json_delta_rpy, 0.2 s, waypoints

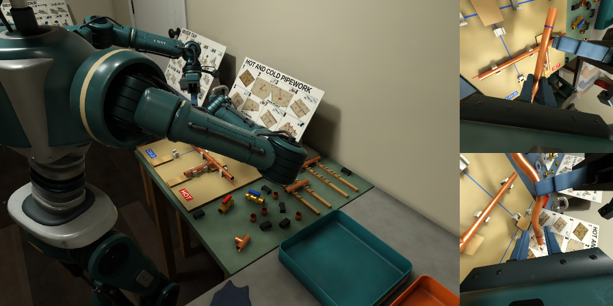R 482 -123 164, 66 48 -58, 46 34 82, 30. L 470 -41 169, -45 -36 -82, -66 -49 57, 14. Base. Camera -301 -658 683, 70 43 -58, 53 -85 1

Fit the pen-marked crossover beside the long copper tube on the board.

{"right": {"position": {"x": -11.4, "y": -10.7, "z": 7.1}, "rotation": {"roll": -0.2, "pitch": 2.3, "yaw": -1.6}}, "left": {"position": {"x": 0.1, "y": 0.0, "z": 0.4}, "grip": 0.00}}
